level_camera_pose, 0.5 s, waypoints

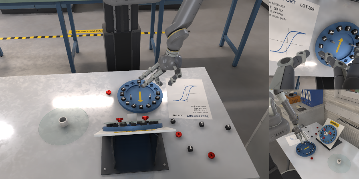R 163 773 876, -7 100 -2, -98 -8 -17, 29, tips 0 -27 176, 30 124 157, 0 25 178, -30 125 157. Base. Camera 1600, 0 69 73, 100 -1 0
R541693469493600498402492483029t500500500i500500500m500500500r500500500 B500500500

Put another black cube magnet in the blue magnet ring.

R554694459494600494429492430029i500500501r500499500
